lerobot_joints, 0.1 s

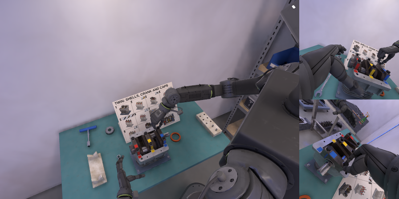R joints 35 30 -58 95 60 -57 -27, 465 -33 227, 0 0 -100, 30 96 0, 6, tips 13 27 104, 13 52 105, 5 38 59, -9 35 52, -18 34 47. L joints 37 63 -97 90 56 42 67, 417 205 227, 13 -92 -36, -98 -7 -20, 81, tips 12 25 95, 18 -104 95, 3 -104 96, -10 -104 93, -24 -101 75. Torso joints 936. Base. Camera 137 363 976, 48 -50 -72, -75 -66 -4
{"right_j1.pos": 35.2, "right_j2.pos": 29.8, "right_j3.pos": -57.5, "right_j4.pos": 94.8, "right_j5.pos": 60.4, "right_j6.pos": -57.5, "right_j7.pos": -26.8, "right_grip.pos": 7, "right_thumb_x.pos": 12.9, "right_thumb_y.pos": 26.6, "right_thumb_z.pos": 104.5, "right_index_x.pos": 13.1, "right_index_y.pos": 52.4, "right_index_z.pos": 104.9, "right_middle_x.pos": 5.4, "right_middle_y.pos": 37.5, "right_middle_z.pos": 58.7, "right_ring_x.pos": -8.6, "right_ring_y.pos": 34.7, "right_ring_z.pos": 51.9, "right_little_x.pos": -18.3, "right_little_y.pos": 33.8, "right_little_z.pos": 47.3, "left_j1.pos": 36.6, "left_j2.pos": 62.7, "left_j3.pos": -97.4, "left_j4.pos": 89.6, "left_j5.pos": 56.2, "left_j6.pos": 42.4, "left_j7.pos": 66.5, "left_grip.pos": 100, "left_thumb_x.pos": 12.4, "left_thumb_y.pos": 25.1, "left_thumb_z.pos": 95.0, "left_index_x.pos": 17.6, "left_index_y.pos": -103.5, "left_index_z.pos": 95.3, "left_middle_x.pos": 3.4, "left_middle_y.pos": -103.9, "left_middle_z.pos": 96.2, "left_ring_x.pos": -10.4, "left_ring_y.pos": -104.5, "left_ring_z.pos": 92.8, "left_little_x.pos": -24.4, "left_little_y.pos": -100.7, "left_little_z.pos": 75.2, "t1.pos": 935.9, "forward.pos": 0.0, "left.pos": 0.0, "turn_left.pos": 0.0}

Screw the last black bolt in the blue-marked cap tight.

{"right_j1.pos": 35.2, "right_j2.pos": 29.8, "right_j3.pos": -57.5, "right_j4.pos": 94.8, "right_j5.pos": 60.3, "right_j6.pos": -57.5, "right_j7.pos": -26.8, "right_grip.pos": 12, "right_thumb_x.pos": 8.9, "right_thumb_y.pos": 24.6, "right_thumb_z.pos": 104.5, "right_index_x.pos": 16.1, "right_index_y.pos": 54.4, "right_index_z.pos": 104.9, "right_middle_x.pos": 5.4, "right_middle_y.pos": 37.5, "right_middle_z.pos": 57.8, "right_ring_x.pos": -8.6, "right_ring_y.pos": 35.2, "right_ring_z.pos": 51.5, "right_little_x.pos": -18.1, "right_little_y.pos": 33.8, "right_little_z.pos": 47.4, "left_j1.pos": 36.6, "left_j2.pos": 62.7, "left_j3.pos": -97.4, "left_j4.pos": 89.5, "left_j5.pos": 56.2, "left_j6.pos": 42.4, "left_j7.pos": 66.5, "left_grip.pos": 100, "left_thumb_x.pos": 12.9, "left_thumb_y.pos": 25.8, "left_thumb_z.pos": 94.0, "left_index_x.pos": 17.5, "left_index_y.pos": -103.8, "left_index_z.pos": 94.8, "left_middle_x.pos": 3.5, "left_middle_y.pos": -104.7, "left_middle_z.pos": 96.4, "left_ring_x.pos": -10.4, "left_ring_y.pos": -104.5, "left_ring_z.pos": 92.8, "left_little_x.pos": -24.3, "left_little_y.pos": -100.3, "left_little_z.pos": 75.8, "t1.pos": 935.9, "forward.pos": 0.0, "left.pos": 0.0, "turn_left.pos": 0.0}
